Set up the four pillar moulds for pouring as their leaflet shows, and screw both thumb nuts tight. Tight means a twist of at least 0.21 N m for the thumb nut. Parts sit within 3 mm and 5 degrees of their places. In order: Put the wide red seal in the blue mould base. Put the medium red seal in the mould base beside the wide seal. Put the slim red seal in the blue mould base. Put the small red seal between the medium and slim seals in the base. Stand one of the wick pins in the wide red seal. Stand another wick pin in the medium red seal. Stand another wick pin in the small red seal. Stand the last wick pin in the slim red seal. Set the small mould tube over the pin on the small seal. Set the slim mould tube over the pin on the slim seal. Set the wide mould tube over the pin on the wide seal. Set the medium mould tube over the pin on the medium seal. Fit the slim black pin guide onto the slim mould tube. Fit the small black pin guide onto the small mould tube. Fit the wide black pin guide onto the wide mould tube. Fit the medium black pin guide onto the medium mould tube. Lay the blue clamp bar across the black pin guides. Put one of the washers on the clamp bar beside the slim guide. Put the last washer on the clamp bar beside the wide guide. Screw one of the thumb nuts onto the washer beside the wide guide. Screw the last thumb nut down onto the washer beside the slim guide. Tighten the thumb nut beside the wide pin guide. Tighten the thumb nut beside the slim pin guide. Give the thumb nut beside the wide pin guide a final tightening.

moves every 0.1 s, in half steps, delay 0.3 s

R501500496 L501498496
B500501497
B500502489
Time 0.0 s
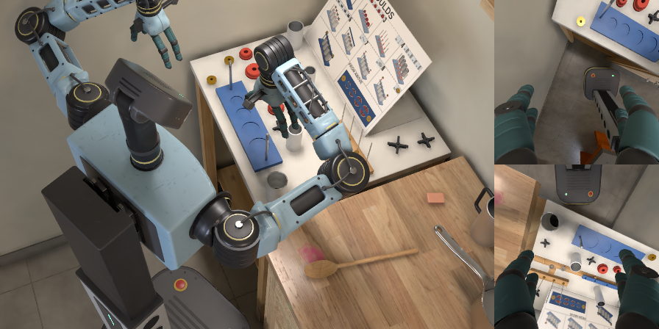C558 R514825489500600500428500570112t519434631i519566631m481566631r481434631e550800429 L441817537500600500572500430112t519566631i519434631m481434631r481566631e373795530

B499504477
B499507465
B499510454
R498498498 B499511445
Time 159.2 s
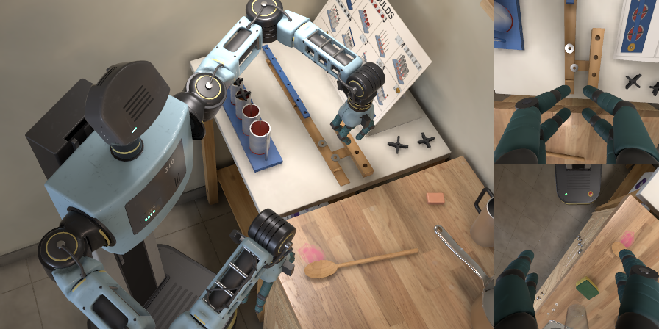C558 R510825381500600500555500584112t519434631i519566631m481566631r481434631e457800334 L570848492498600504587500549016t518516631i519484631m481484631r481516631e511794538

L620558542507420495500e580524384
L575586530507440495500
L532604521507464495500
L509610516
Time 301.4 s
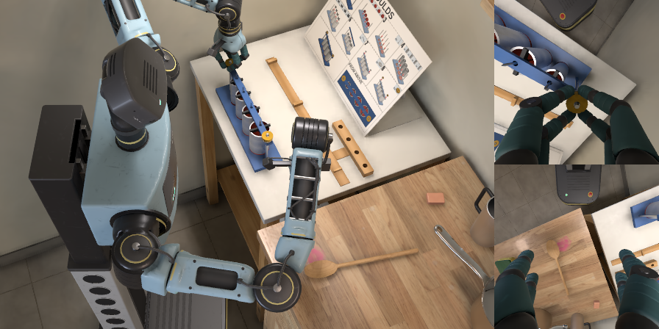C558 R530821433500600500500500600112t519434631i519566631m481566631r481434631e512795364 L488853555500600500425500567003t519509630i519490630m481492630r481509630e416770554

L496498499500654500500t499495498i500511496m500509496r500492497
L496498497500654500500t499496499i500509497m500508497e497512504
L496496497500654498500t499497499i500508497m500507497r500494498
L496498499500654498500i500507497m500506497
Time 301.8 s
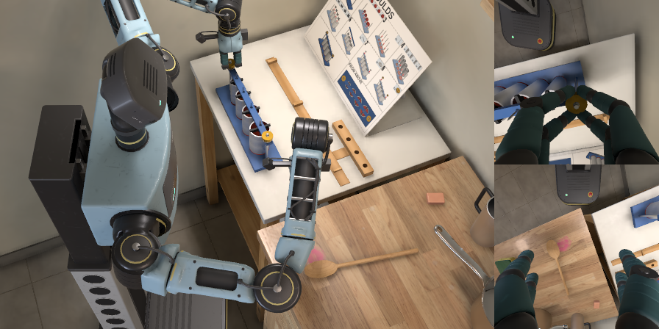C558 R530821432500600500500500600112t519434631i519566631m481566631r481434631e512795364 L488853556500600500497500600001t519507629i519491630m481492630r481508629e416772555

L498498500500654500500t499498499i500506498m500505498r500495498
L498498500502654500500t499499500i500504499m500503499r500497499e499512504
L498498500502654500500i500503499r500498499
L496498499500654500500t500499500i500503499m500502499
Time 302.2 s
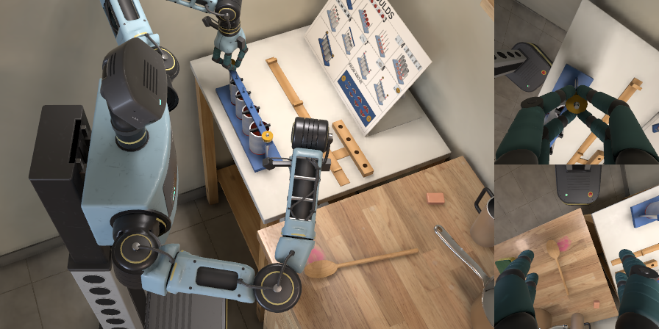C558 R530821433500600500500500600112t519434631i519566631m481566631r481434631e512795364 L488853556501600500571500570001t519508630i519491630m481492630r481508630e415773555

L498498500500652500500t499500500i500502499m500501500r500499500
L498498500500652500500e498508502
L498498500500654498500t499500500i500501500m500499500r500499500
L498498500500654498500
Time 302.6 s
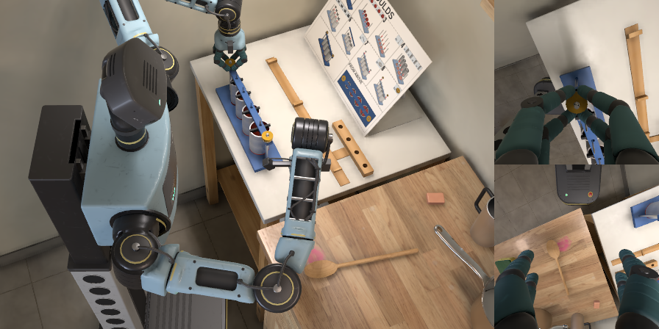C558 R530821432500600500500500600112t519434631i519566631m481566631r481434631e512795364 L488853556500600500600500495002t519508630i519490631m481492630r481509630e415774555

L498498500500654500500r500499500e498508502
L498498500500654500500i500501500r500499500
L498498500500654500500t499500500r500499500
L498498498500654500500i500500499r500499500e500508502
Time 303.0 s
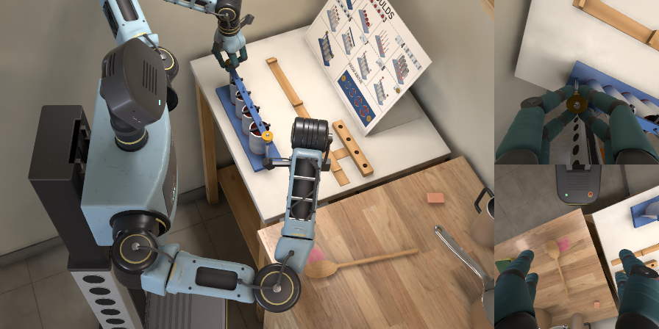C558 R530821433500600500500500600112t519434631i519566631m481566631r481434631e512795364 L488853556500600500565500424003t519509631i519490631m481492630r481510631e414775555

L498498498500654500500
L496498497500654500500
L496498497500654500500e500508502
L496498497500652500500i500501500
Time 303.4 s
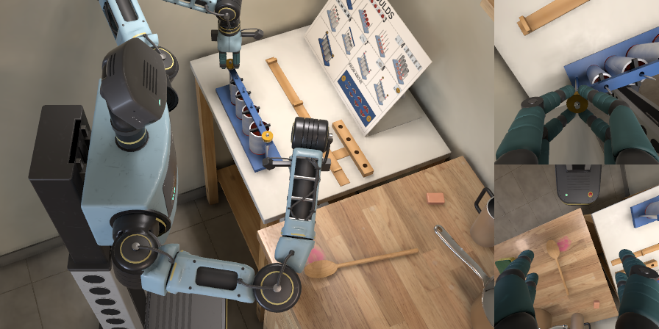C558 R530821433500600500500500600112t519434631i519566631m481566631r481434631e512795364 L488853555500600500488500401003t519509631i519490631m481491630r481511631e414776555

L498498500500646500500t500499500m500501500
L496498499500608500500i500502500
hold
Lt499500500
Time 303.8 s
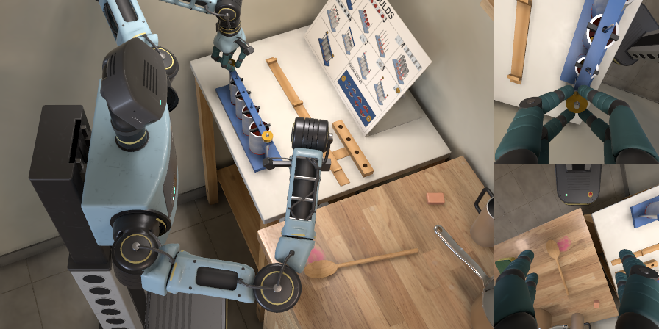C558 R530821433500600500500500600112t519434631i519566631m481566631r481434631e512795364 L488853555500600500419500441004t519509631i519489631m481491630r481510631e414777555

Lt499501500
hold
hold
Lm500501500
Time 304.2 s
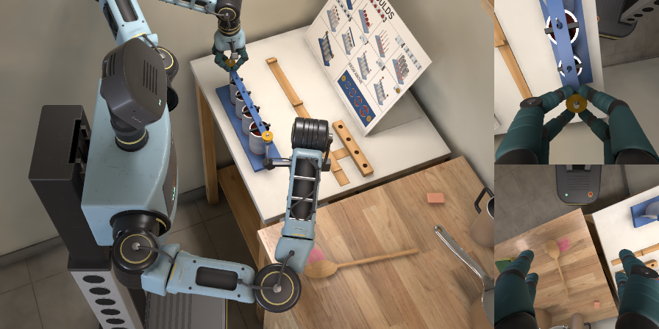C558 R530821432500600500500500600112t519434631i519566631m481566631r481434631e512795364 L488853555500600500401500484004t519509631i519489631m481491631r481510631e414777555

L498498498500490500500t500502500i500500499m500498500r500501500
L498498498500452500500t500505500i500497500m500495500r500505500e502504502
L498498498500410500500t500507500i500495500m500493500r500507500
L498498498500376500500t499506500i500494500m500493500r500507500
L498500498500360500500r500504500e504496501
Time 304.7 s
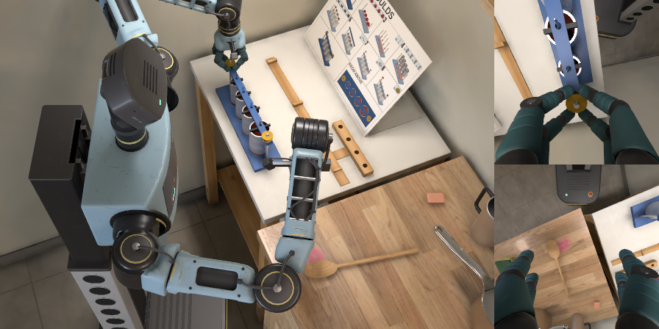C558 R530821433500600500500500600112t519434631i519566631m481566631r481434631e512795364 L488853555500600500401500484005t519510631i519489631m481490631r481510631e414777555

L498500498500354500500i500498500m500498500
L498498498500352498500e498500500
L496498499500352498500
L496498499500352498500
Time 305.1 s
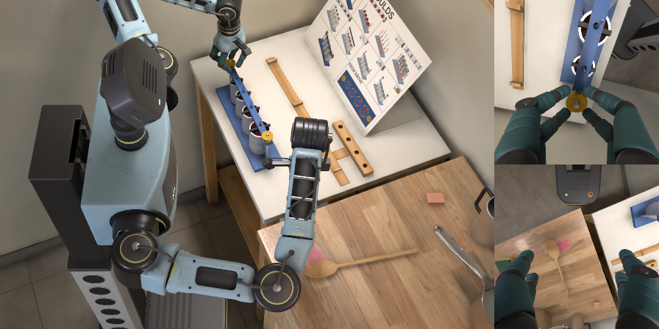C558 R530821433500600500500500600112t519434631i519566631m481566631r481434631e512795364 L488853555499600500424499435017t518517631i519483631m481483631r481517631e414776555

L496498497500352500500
L498498498500352500500e504498501
L498498498500352500500
L498498498500352500500
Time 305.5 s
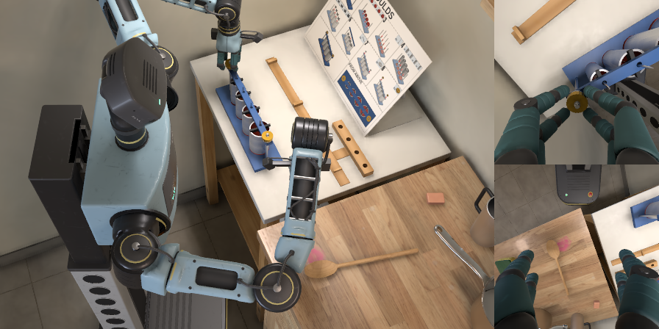C558 R530821433500600500500500600112t519434631i519566631m481566631r481434631e512795364 L488853556500600499493500400018t518517631i519483631m481483631r481517631e414776555

L498498498500350500500e504498501
L498498498500350500500
L498498498500350500500
L498498498500352500500
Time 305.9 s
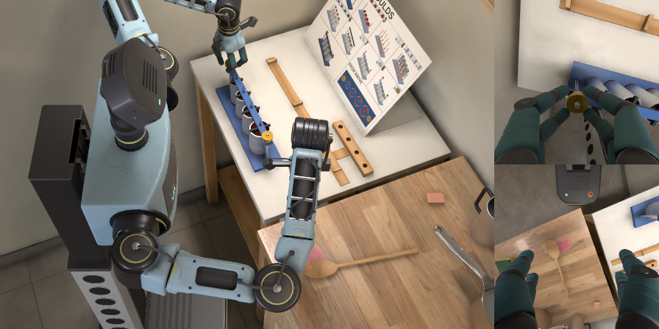C558 R530821433500600500500500600112t519434631i519566631m481566631r481434631e512795364 L488853556500600500567499425018t518517631i519483631m481483631r481517631e414775555

L498498498500352500500e504496501
L498498498500352500500
L498500498500350500500
L496500497500350500500e504496501
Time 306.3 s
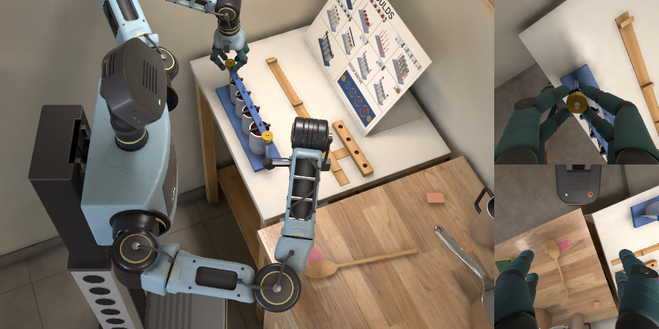C558 R530821433500600500500500600112t519434631i519566631m481566631r481434631e512795364 L488853556501600500600499496018t518517631i519483631m481483631r481517631e415774555

L496500497500350500500
L498498498500352500500
L498498498500352500500e504496501
L498498498500358500500
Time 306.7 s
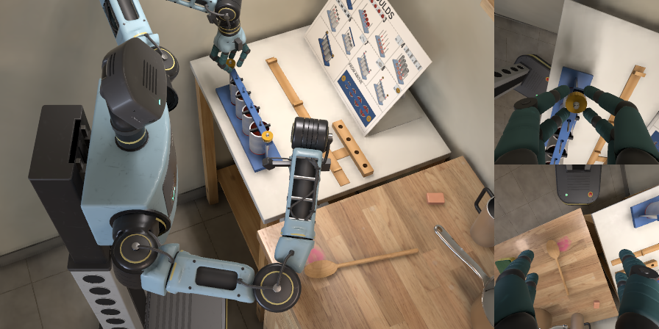C558 R530821433500600500500500600112t519434631i519566631m481566631r481434631e512795364 L488853556501600500572499569018t518517631i519483631m481483631r481517631e415773555

L498498498500396500500
L498498498500438500500
hold
hold
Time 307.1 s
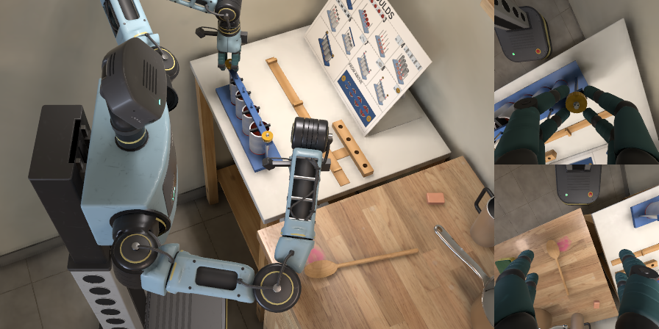C558 R530821433500600500500500600112t519434631i519566631m481566631r481434631e512795364 L488853556500600501502499600018t518517631i519483631m481483631r481517631e416772555

hold
hold
L498498498500502500500t500495500i500505500m500505500r500495500
L498498498500506500500
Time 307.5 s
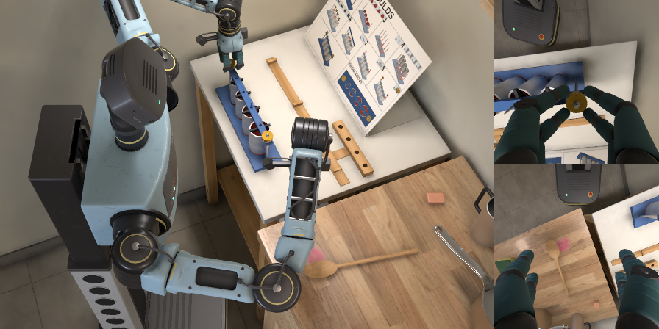C558 R530821433500600500500500600112t519434631i519566631m481566631r481434631e512795364 L488853555500600501475499597018t518517631i519483631m481483631r481517631e416771555

L498498498500512500500i500505500r500495500
L496500497500524500500t500499500i500501500m500501500r500499500
L496500497500558500500t500496498i500507497m500506497r500493497
L496500499500596500500t500492497i500512495m500512495r500488495e498508502
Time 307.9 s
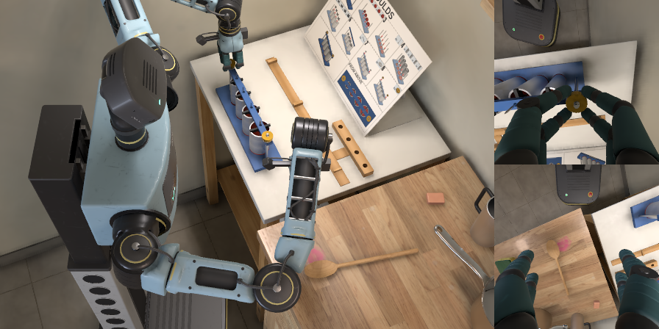C558 R530821433500600500500500600112t519434631i519566631m481566631r481434631e512795364 L488853555500600501477499597011t518513631i519486631m481486631r481514631e416771555

L498498500500624500500t500494498i500510496m500510496r500490496
L498498500500638500500t500494498i500509496m500510496r500490496
L498496498500644498500t500494497i500511495m500511495r500489495e498510502
L496496497500646498500m500512495
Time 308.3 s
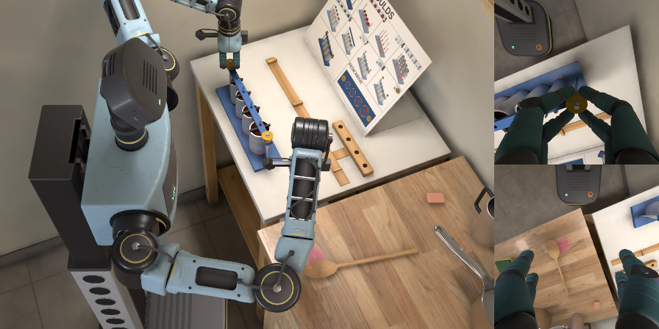C558 R530821433500600500500500600112t519434631i519566631m481566631r481434631e512795364 L488854556500600500509500600003t518510630i519491630m481490629r481510630e416772555

L496496497500646500500t500493497i500513494m500513494r500487494
L496496499500646500500t500493496i500514493m500513493r500487493e498508502
L498496500502646500500
L498496500500646498500t499494497i500512494m500512494r500488494
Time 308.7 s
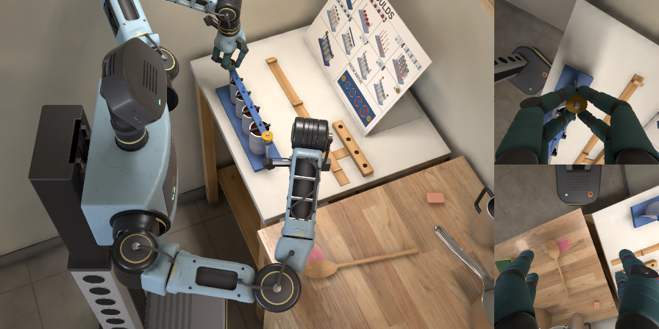C558 R530821433500600500500500600112t519434631i519566631m481566631r481434631e512795364 L488854556501600500575500566001t519509629i519491629m481491629r481509630e415773555

L498496500500646498500t499493498i500513494m500513494r500486494e496510501
L498496500500646498500t499492497i500515493m500514493r500485493
L498496498500648500500
L498496498502648500500
